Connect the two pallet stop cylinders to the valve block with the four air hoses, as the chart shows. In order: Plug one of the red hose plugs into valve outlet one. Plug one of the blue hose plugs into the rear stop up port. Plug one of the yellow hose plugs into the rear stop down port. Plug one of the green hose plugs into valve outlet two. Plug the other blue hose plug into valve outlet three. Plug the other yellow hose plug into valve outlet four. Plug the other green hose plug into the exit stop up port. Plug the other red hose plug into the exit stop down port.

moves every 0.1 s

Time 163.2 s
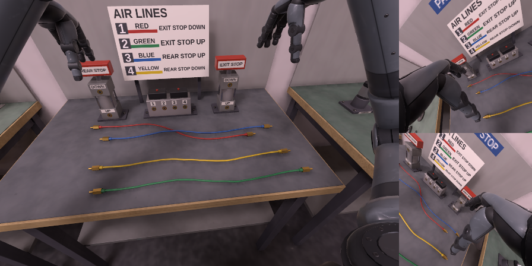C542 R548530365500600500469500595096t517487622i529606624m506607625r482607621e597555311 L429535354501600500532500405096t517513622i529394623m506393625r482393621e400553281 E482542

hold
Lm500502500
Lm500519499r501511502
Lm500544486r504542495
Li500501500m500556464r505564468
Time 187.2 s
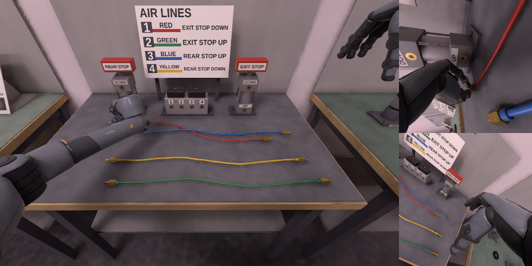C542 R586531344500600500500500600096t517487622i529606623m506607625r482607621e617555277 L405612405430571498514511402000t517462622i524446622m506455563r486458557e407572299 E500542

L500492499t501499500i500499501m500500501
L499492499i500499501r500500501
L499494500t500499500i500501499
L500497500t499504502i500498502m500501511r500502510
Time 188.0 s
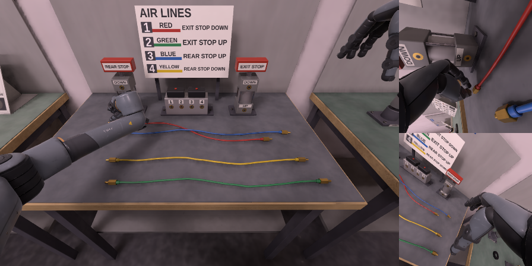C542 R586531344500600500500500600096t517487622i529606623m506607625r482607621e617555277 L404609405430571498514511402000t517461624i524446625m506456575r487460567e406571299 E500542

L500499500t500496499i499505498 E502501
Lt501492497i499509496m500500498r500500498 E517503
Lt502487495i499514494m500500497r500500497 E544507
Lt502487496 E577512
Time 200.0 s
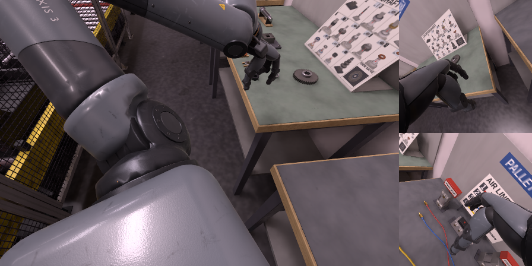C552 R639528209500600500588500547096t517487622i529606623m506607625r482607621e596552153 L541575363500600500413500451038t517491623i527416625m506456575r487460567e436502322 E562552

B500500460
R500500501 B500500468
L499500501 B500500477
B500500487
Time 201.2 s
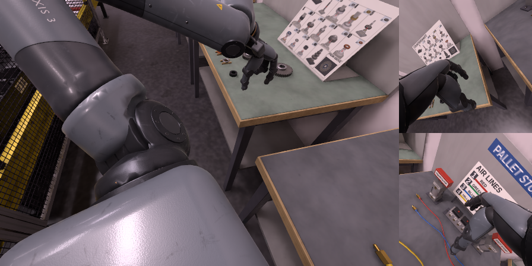C552 R640527212500600500587500549096t517487622i529606623m506607625r482607621e596552153 L538576364500600500414500450038t517491623i527416625m506456575r487460567e436501322 E561552

E446494
E415490
E387487
E364485
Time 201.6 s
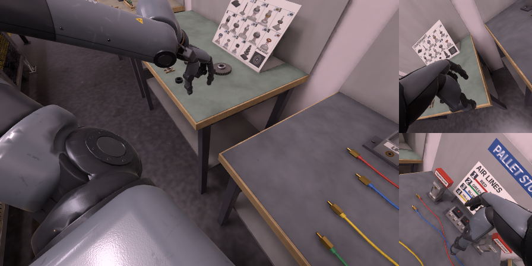C550 R638528265500600500563500578096t517487622i529606623m506607625r482607621e619553194 L487576369500600500438500421038t517491623i527416625m506456575r487460567e408502291 E539549

E349483
E342482
E343482
E352484
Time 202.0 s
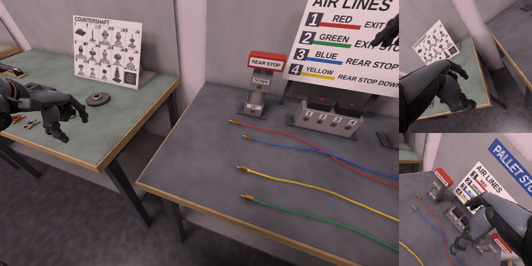C545 R586530344500600500500500600096t517487622i529606623m506607625r482607621e617554277 L404578330500600500502500400038t517491623i527416625m506456575r487460567e392504219 E500545

E370486
E394488
E425492
E457495
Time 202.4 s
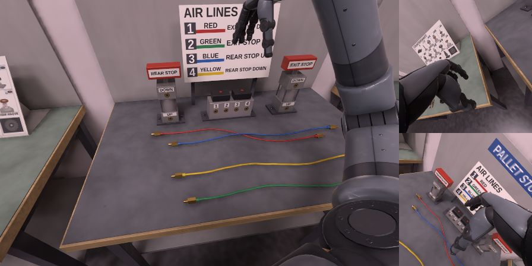C542 R529530370500600500456500590096t517487622i529606623m506607625r482607621e585555323 L371579278500600500545500411038t517491623i527416625m506456575r487460567e408504173 E474542

hold
hold
hold
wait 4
Rm500492500r500498500
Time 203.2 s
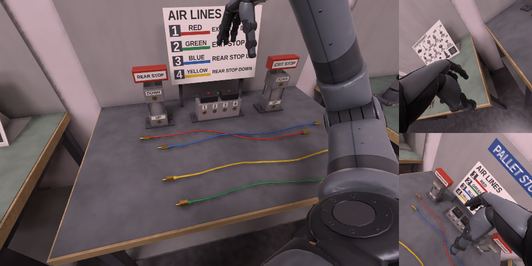C542 R523531371500600500453500588096t517487622i529606623m506607625r482607621e581555327 L369579272500600500549500413038t517491623i527416625m506456575r487460567e410505170 E472542

Rm500470495r502475501
Rm500447475r505445485
Ri500499500m500447454r505440460
Rm500467457r503459446
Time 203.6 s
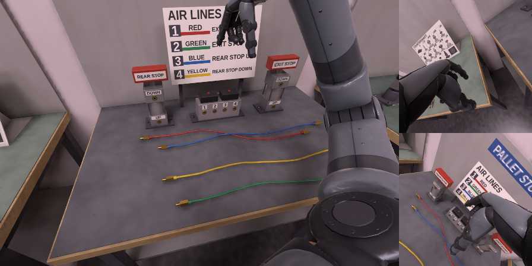C542 R523531371500600500453500588076t517487622i529606624m506555602r486555608e581555327 L369579272500600500549500413038t517491623i527416625m506456575r487460567e410505170 E472542

Rr501484463
Rm500498491r500497485
Rr500500494
hold
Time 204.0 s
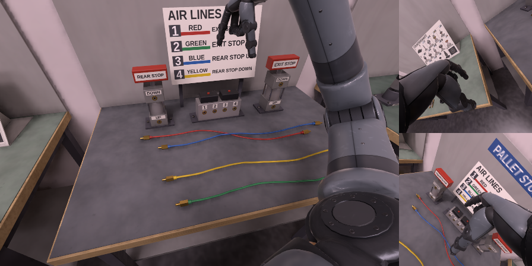C542 R523531371500600500453500588071t517487622i529605624m506544576r487539571e581555327 L369579272500600500549500413038t517491623i527416625m506456575r487460567e410505170 E472542

R498500499e502497499
R495501499t500501501i500499501e505496497
R491503498500501500500e505496497
R488505498500502501500t500503501i500497501e504495498
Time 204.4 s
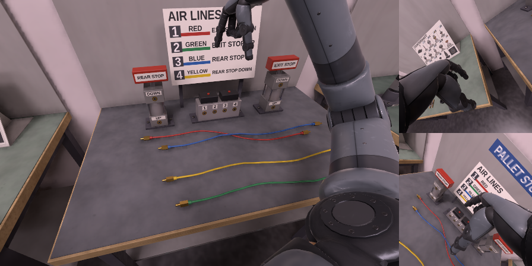C542 R521532371500600500453500588070t517488622i529605624m506544575r487540567e583554326 L369579272500600500549500413038t517491623i527416625m506456575r487460567e410504170 E472542

R484507498500502501500e505493497
R480508497500502501500i500496501e506489497
R477511497500503501500i500497501e506485495
R474514497500504501500t500506502i499491502m500500498r500500499e505484496
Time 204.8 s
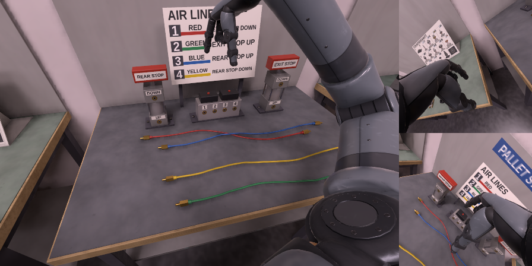C542 R513535369499600500457500590066t517490623i528601625m506544575r487540567e585548325 L369578272501600500549500413038t517491623i527416625m506456575r487460567e410505170 E472542

R470515497500504502500t500502501i500497500m500500499r500501500e500484499
R467518498500504502500t500506500i500497499r500500501
R465521498499504502500t500504500i500500499m500500501r500500501e483502511
R464524498499505502500t500506500i500497499
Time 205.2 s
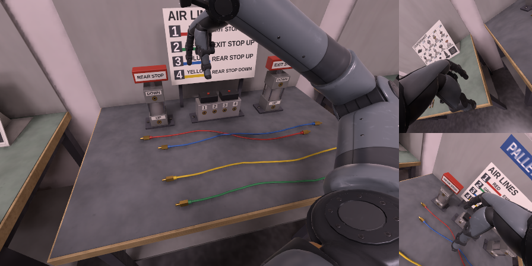C542 R498543368497600499462500593058t517495624i528595625m506544574r487540567e581545327 L369579272500600500549500413038t517491623i527416625m506456575r487460567e410504170 E472542

R465525498500506502500t500508500i500495500
R466525498500505502500t500506497i500492496
R468526499500505502500t500508492
R470527500500505502500t500504495i500494494
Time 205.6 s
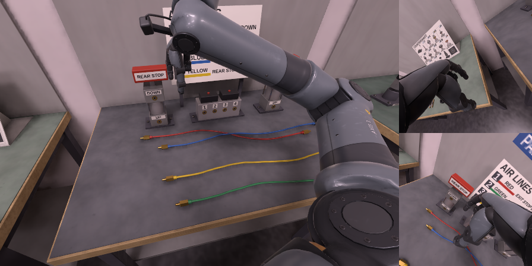C542 R483554368495600499471500596044t517505622i527587622m506544575r487540567e571550332 L369578272500600500549500413038t517491623i527416625m506456575r487460567e410504170 E472542

R472528501500505502500t500504493i500496493
R473528503500505502500t500505492i500493490
R474528504500505502500i500496493
R475528504500506501500t500507492i500494493
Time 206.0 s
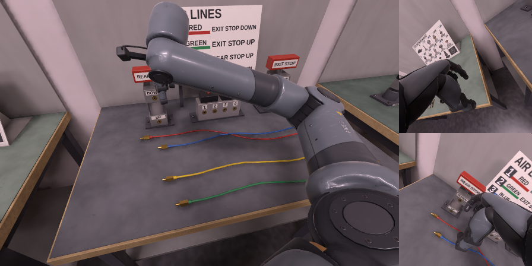C542 R471567369492600499478500598034t517511612i527580612m506544575r487540567e562556335 L369578272500600500549500413038t517491623i527416625m506456575r487460567e410504170 E472542

R476529504500506501500i500496497
R478529505500505502500t500507497i500493498
R480528506500505502500t500509499
R482528506500505502500t500505500i500495500
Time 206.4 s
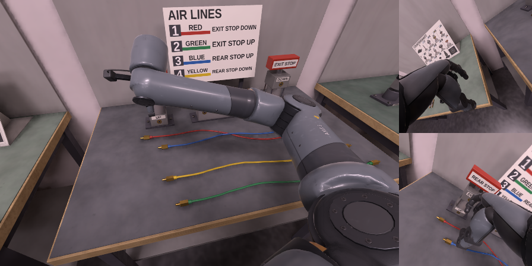C542 R461579371490600499486500599023t517519608i526573609m506544575r487540567e554561336 L369579272500600500549500413038t517491623i527416625m506456575r487460567e410504170 E472542

R483529506500504502500t500503500i500496500
R485531507500503502500t500501500i500497500e490510499
R487532509500502501500i500498500
R490531509500502501500
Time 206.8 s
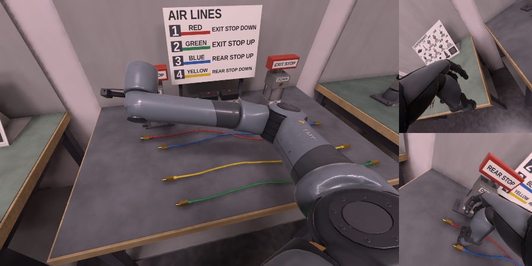C542 R454593374489599499491500600018t518522608i526569609m506544575r487540567e549566336 L369579272500600500549500413038t517491623i527416625m506456575r487460567e410504170 E472542

R491529508500502502500t500502499i500495499m500500498r500500498
R491525507t500501500i500499500m500499500r500500499
R493521507501502501500t500502499i500498499m500500499
R495518506t499500500i500502500m500500501r500500501
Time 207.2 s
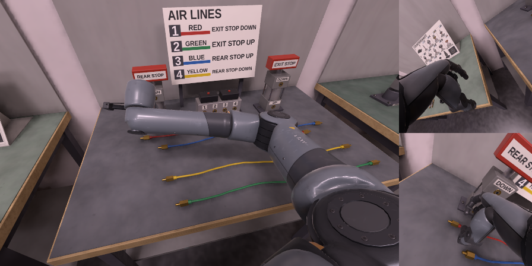C542 R450604377487599499494500600015t518524607i526567609m506543574r487540566e545571335 L369579272500600500549500413038t517491623i527416625m506456575r487460567e410504170 E472542

R497514505500501501500
R497511503i500502501
R498507502
R498504501
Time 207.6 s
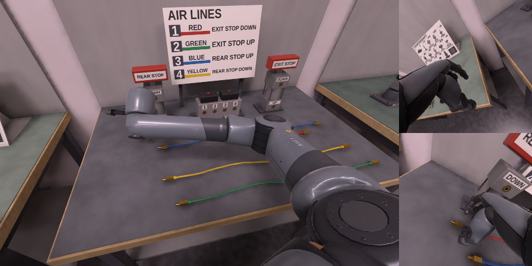C542 R449610379486599499495500600015t517524607i526568609m506544575r487540567e544573334 L369579272500600500549500413038t517491623i527416625m506456575r487460567e410504170 E472542

R499502500
hold
hold
hold
hold
